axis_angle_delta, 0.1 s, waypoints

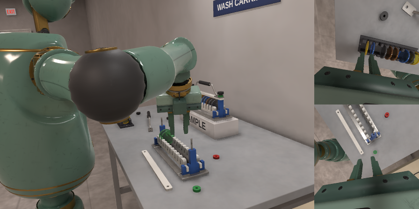R 329 -317 202, 14 27 -95, 88 -48 0, 26. L 463 594 119, 0 0 -100, -16 -99 0, 14. Base. Camera -13 -845 434, 46 86 -24, 87 -48 -8

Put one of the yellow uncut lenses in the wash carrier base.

right position: 0.0 0.1 0.0; rotation: -0.46 -0.13 0.88 0.6
left position: 0.0 -0.1 -2.6; rotation: -0.34 0.38 -0.86 0.5
base: 0.0 0.0 0.0
